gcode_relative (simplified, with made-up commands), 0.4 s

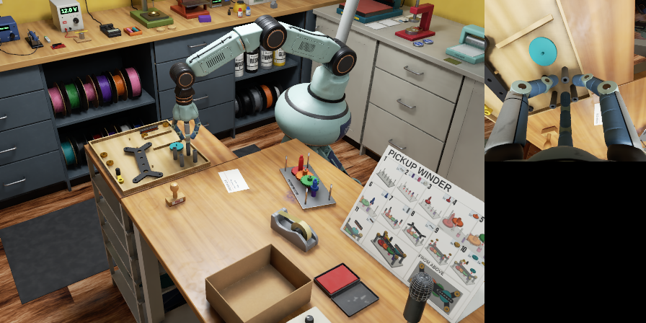R -409 -553 883, 1 1 -100, 99 12 1, 26, tips 0 -21 147, 19 11 147, -18 11 146. Base. Camera 481 -1831 1824, -38 74 -56, 89 46 1

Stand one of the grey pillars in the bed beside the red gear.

G91 G1 X0.0 Y-0.8 Z-2.7 A0.0 B0.0 C0.0 S26.2
